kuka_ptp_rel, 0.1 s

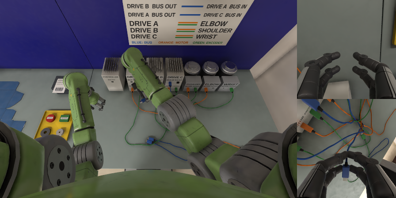R joints -32 12 70 11 112 150 -68, 454 6 998, -25 -27 -93, -76 -54 37, 0, tips 18 -2 146, 18 6 147, -18 11 146, -18 -15 146. L joints 18 -34 76 61 46 -128 -73, 423 306 950, 2 -1 -100, 18 98 0, 28, tips 19 22 146, 18 -22 146, -18 -23 147, -18 22 146. Torso joints 821. Base. Head 0 62. Camera 98 2 1648, 47 0 -88, 0 -100 0

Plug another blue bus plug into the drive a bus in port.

R: PTP_REL {A1 0.30, A2 -0.01, A3 -0.87, A4 1.60, A5 0.63, A6 1.15, A7 3.07}
L: GRIP(27.7)
